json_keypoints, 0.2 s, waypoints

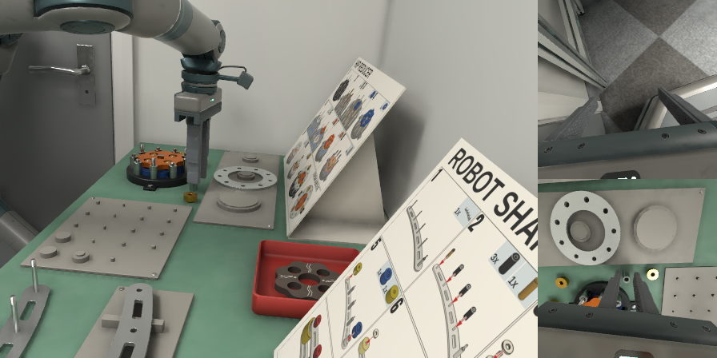R 569 37 885, 0 0 -100, -17 -99 0, 26. L 287 191 298, 44 -10 -89, -20 -98 1, 128. Camera 728 -851 1218, -2 94 -35, 100 5 8
{"right": {"points": [569.5, 37.3, 1005.1, 573.3, 59.4, 885.1, 565.4, 14.5, 885.2]}, "left": {"points": [233.8, 203.3, 405.1, 272.0, 118.9, 298.8, 301.6, 263.9, 297.3]}}

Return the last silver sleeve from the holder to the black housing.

{"right": {"points": [569.5, 37.7, 990.1, 573.3, 59.9, 870.1, 565.4, 15.0, 870.2]}, "left": {"points": [233.8, 203.3, 404.9, 272.1, 119.0, 298.6, 301.7, 264.0, 297.2]}}
